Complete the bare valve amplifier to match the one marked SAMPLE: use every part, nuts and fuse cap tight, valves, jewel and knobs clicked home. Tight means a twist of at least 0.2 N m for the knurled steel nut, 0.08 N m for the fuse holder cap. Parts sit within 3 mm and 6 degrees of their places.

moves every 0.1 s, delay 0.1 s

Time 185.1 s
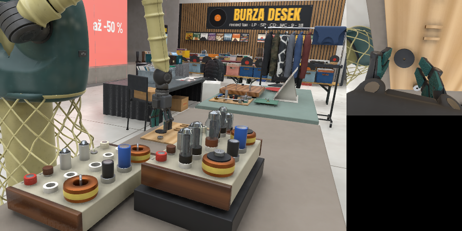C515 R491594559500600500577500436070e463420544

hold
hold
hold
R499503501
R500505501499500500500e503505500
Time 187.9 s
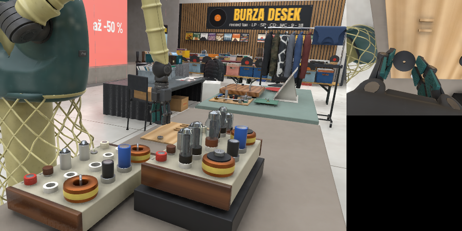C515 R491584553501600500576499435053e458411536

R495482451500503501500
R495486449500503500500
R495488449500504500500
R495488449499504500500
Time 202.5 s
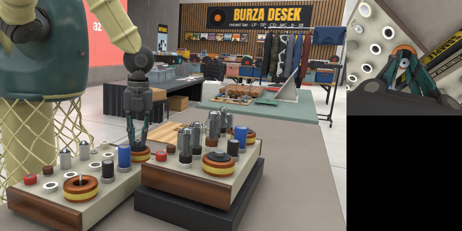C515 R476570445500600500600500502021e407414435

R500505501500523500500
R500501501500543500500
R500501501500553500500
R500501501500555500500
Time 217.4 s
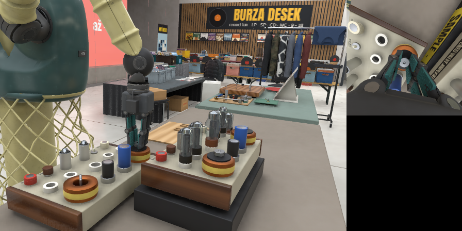C515 R476572445500600500591500459021e413412441

R500500501499555500500
R500500501499555500500
R500500501499554500500
R500500501499555500500
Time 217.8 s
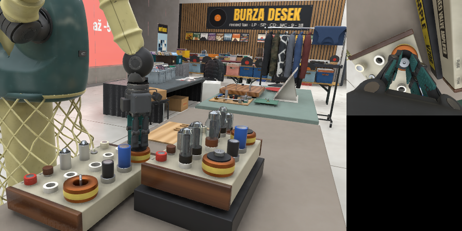C515 R476572445500600500533500405021e423407454

R500500501500555501500
R500500501500554501500
R500499501499554500500
R500499501499554500500
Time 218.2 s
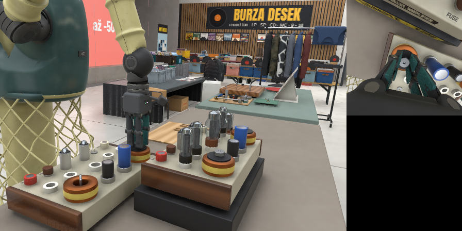C515 R476572445500600500453500412021e431404466

R500499501500554500500
R500499501500555501500
R500499501500555501500e516502525
R500499501500554500500
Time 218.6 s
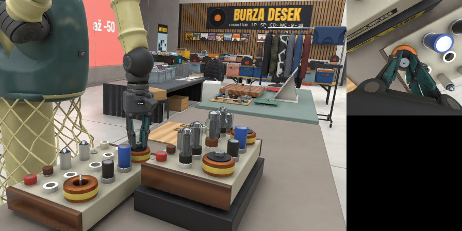C515 R476572445500600500403500475021e439404477

R500499501500554500500
R500499501500554500500
R500499501500555500500
R500499501500555501500
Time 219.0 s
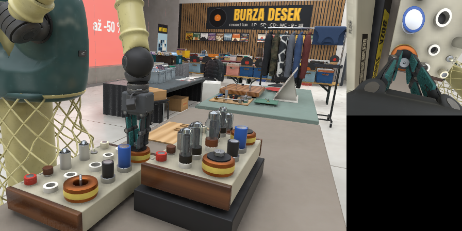C515 R476572445500600500416500554021e446406487

R500499501500554501500
R500499501499555501500
R500499501499554501500
R500499500500554500500
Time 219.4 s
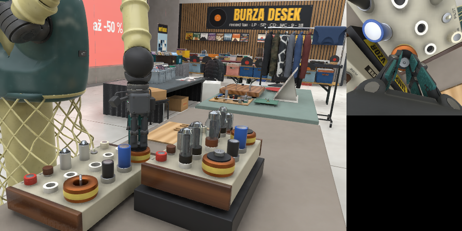C515 R476572445500600500482500598021e454410501

R500499500500555500500
R500499500499551500500
R500499501499532501500
R500499501499511501500
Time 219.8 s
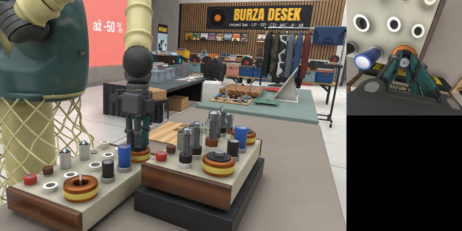C515 R476572445500600500554500584021e462418515

hold
R500499500500500500500
hold
hold
R500499501500499500515
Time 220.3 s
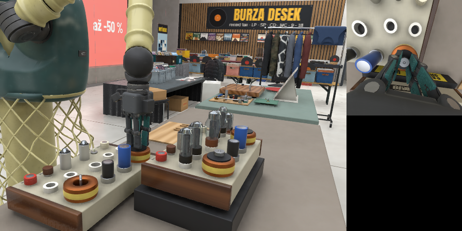C515 R476572445500600500558500581021e463419517

hold
hold
hold
R499500500500496500500
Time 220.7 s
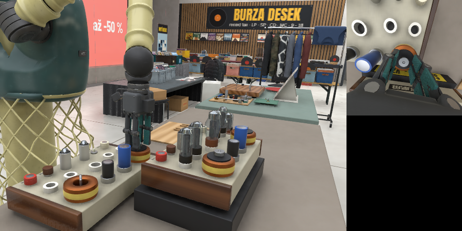C515 R476572445500600500557500582036e463419517

R499500500500477500500
R500500500500457500500
R500499500500447500500
R499500500500445500500
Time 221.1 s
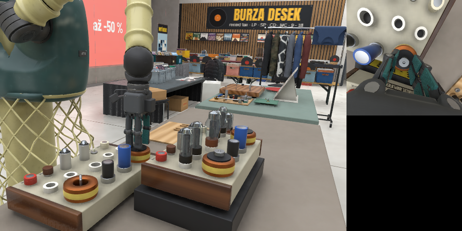C515 R476572445500600500528500596036e460415512

R500499500500445500500
R500499500500446500500
R500499500500446500500
R500500501500445500500
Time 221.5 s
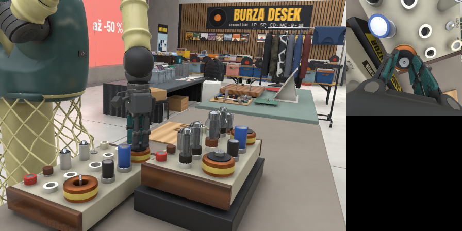C515 R476572445500600500449500586036e452409497

R500500501500445500500
R500500500500446500500
R500499500500445500500
R500499500500445500500
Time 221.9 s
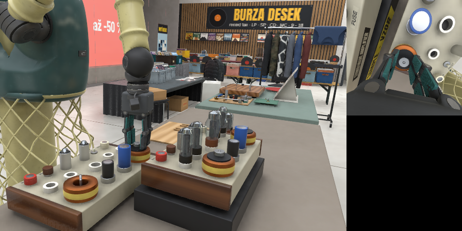C515 R476572445500600500402500521036e444405484

R500500500500446500500
R500500500500446501500
R500500501500446501500
R500499501500446500500
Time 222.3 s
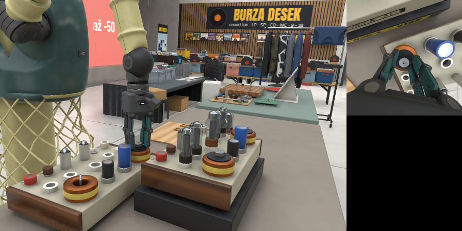C515 R476572445500600500418500442036e437404473

R500499501500445500500
R499500500500446500500
R500500500500446500500
R500500501500445500500
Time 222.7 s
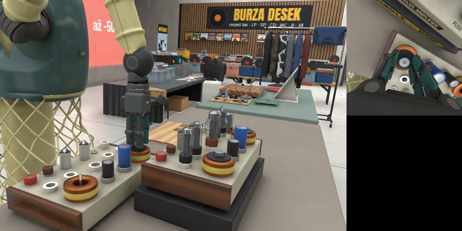C515 R476572445500600500487500401036e430405463

R500500501500445500500
R500499501500446500500
R500499500500446500500
R500500500500446500500
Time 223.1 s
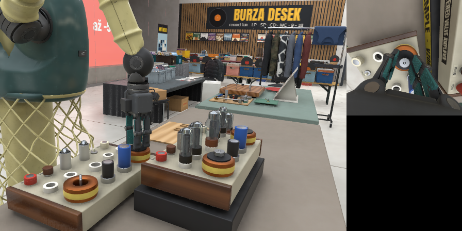C515 R476572445500600500564500423036e421407451

R500500500500446500500
R500500500500449500500
R500499500500469500500
R500499501500489500500
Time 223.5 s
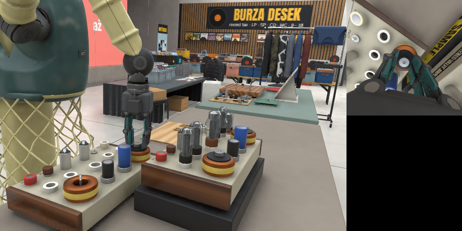C515 R476572445500600500600500492036e411413438

hold
hold
R499501500
R499502500500501500464
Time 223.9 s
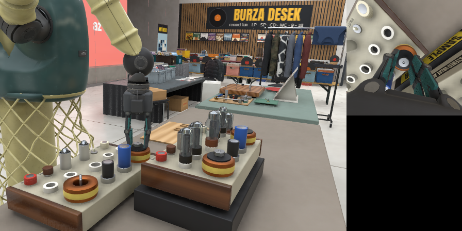C515 R476572445500600500600500502036e409414436

hold
hold
hold
R500499501500504500500
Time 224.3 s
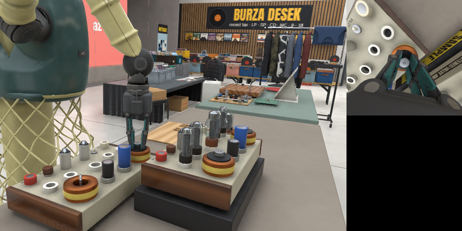C515 R476572445500600500600500501022e410414436

R500499501500523500500e508495510
R500499501500543500500
R500499501500553500500
R500499501500555500500
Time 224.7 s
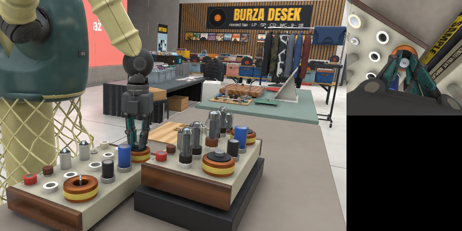C515 R476572445500600500595500469021e413412441

R500499501500555501500
R500499501500555501500
R500499501500554501500
R500499501500554501500
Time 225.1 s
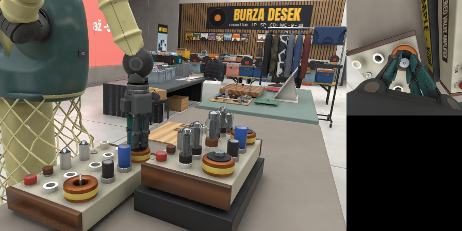C515 R476572445500600500542500409021e423407454

R500499501500555500500
R500499501500555500500
R500499501500555501500
R500499501500554501500
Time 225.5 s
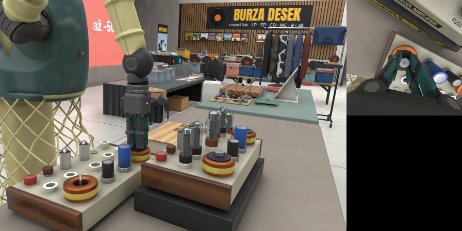C515 R476572445501600500462500408021e432405465

R500499501500554500500
R500499501499554500500
R500499501500555501500
R500499501500555500500
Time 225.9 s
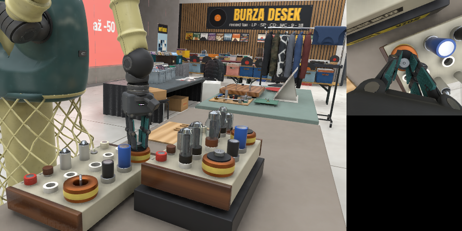C515 R476572445500600500406500465021e439405476

R499499501499555500500
R499498501499554501500
R500498501500554501500
R500498501500555500500e517508531
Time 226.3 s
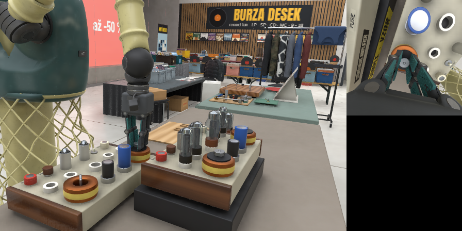C515 R476572445500600500410500544021e446406488

R499498501500555500500
R499498501500555500500
R499498501500555501500
R499498501500554501500
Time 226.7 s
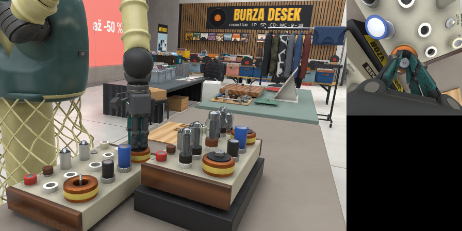C515 R476573445501600500472500596021e454410501

R499498501500555501500
R499498501500551501500
R500498501499532501500
hold
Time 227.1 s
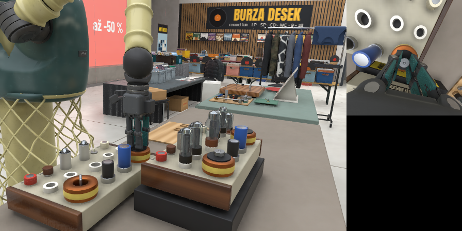C515 R476573445500600500549499587021e462418515

hold
hold
R499498501500500500515
hold
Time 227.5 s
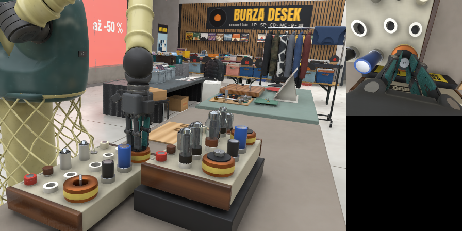C515 R476573445500600500558500582021e463420518

hold
hold
R500500500500487500500
R500500500500465500500
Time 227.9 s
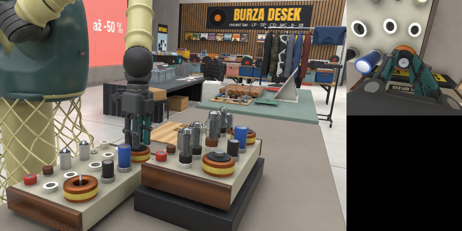C515 R476572445500600500558500582036e463419518

R500500500500450500500
R499500500500446500500
R500500500500446500500
R500499501500445500500
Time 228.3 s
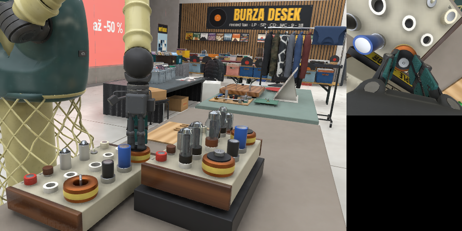C515 R476572445500600500498500600036e457413507

R500499501500445500500
R500499500500445500500
R500499500500446500500
R500500500500446501500
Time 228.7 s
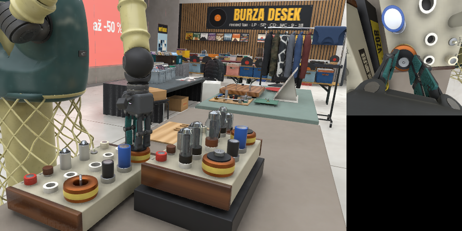C515 R476572445500600500424500565036e449407492

R500500501500445501500
R500499501500446500500
R500499500500445500500
R499500500500446500500
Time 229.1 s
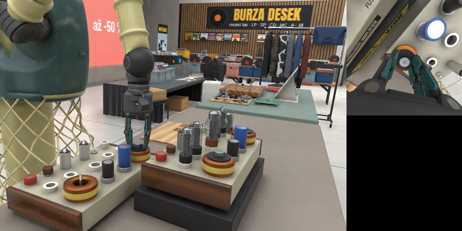C515 R476572445500600500401500490036e442405481

R500500500500446500500
R500500501500446500500
R500499500500446500500
R499499500500446501500
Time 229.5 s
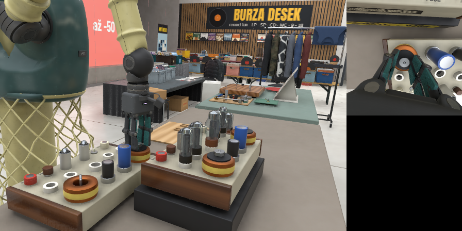C515 R476572445500600499440500420036e434404470

R500500501500446501500
R500500501500446500500
R500500501501445500500
R499500500500446500500
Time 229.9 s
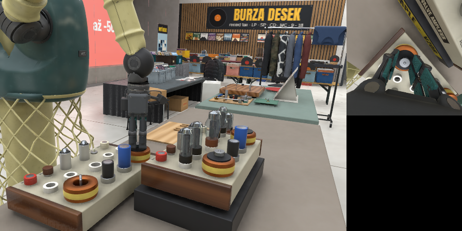C515 R476572445500600499518500402036e427405459

R500499500500446500500
R500499501500445500500
R500499500500445500500
R500500500500446500500
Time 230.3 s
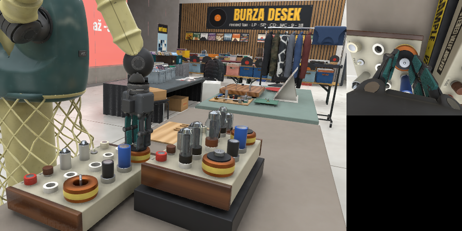C515 R476572445500600500584500446036e417409446

R500500500500458500500
R500500500500480500500e489509485
R501500501500495500500
hold
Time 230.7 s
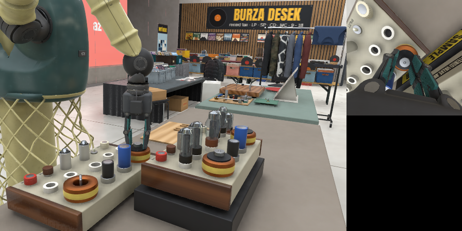C515 R476572445500600500600500501036e410414436

hold
hold
R499499501500500500464
hold
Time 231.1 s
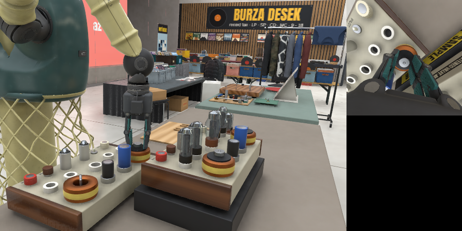C515 R476572445500600500600500502036e409415436

hold
hold
R500500501500504500500
R500500501500522500500
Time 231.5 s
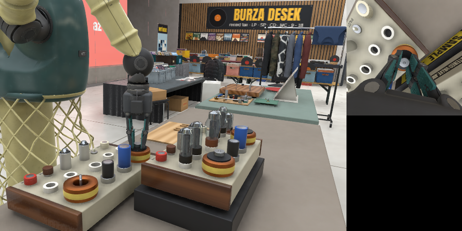C515 R476572445500600500600500501022e409415436

R499500501500541500500
R500500501500549500500
R500500501500552500500
R499500501500552500500
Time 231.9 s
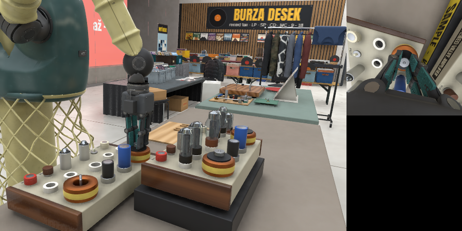C515 R476572445500600500584500445021e415410444

R499500501500551500500
R499500501500552500500
R499500501500552501500
R500500501500552501500
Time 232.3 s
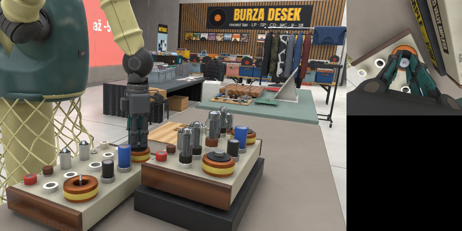C515 R476572445501600500522500402021e424406456

R500500501500552501500
R500500501500552501500
R499500501500551501500
R500500501500550500500
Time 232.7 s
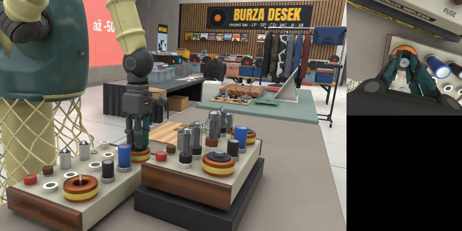C515 R476572445500600500447500415021e432404467

R500500501500551500500
R500500501500552500500
R500500501500551500500
R500500501500551500500
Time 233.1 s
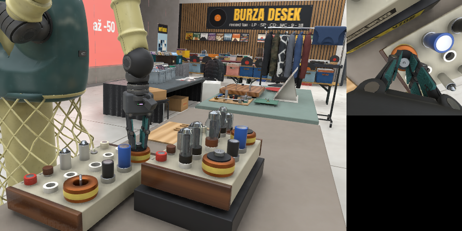C515 R476572445500600500403500476021e439404477

R500499501500551500500
R500499501500550500500
R500500501500551500500e515506526
R500499501500551500500
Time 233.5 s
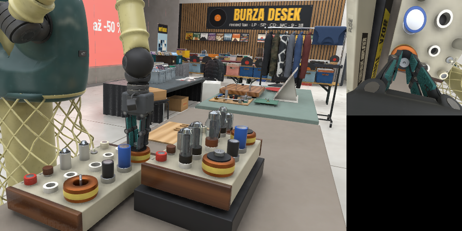C515 R476572445500600500414500551021e446406488

R500499501500551500500
R500499501500552500500
R500499501500551500500
R500499501500547501500
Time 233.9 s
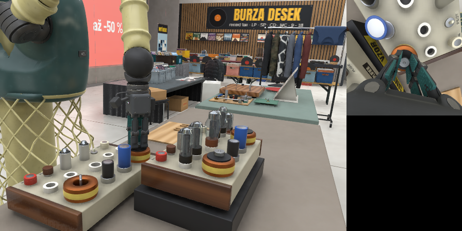C515 R476572445500600500472500596021e453410500

R500499501500541501500
R500499501500534500500
R499499501499529500500
R499499501500524500500
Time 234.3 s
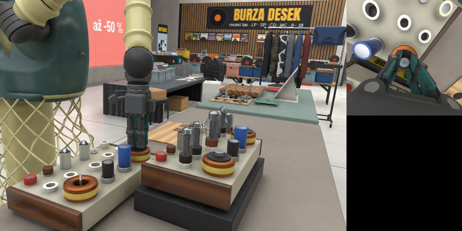C515 R476572445500600500526500596022e460415511

R500499501500521500500
R500500501500518500500
R500500501500514500500
R500500501500509500500
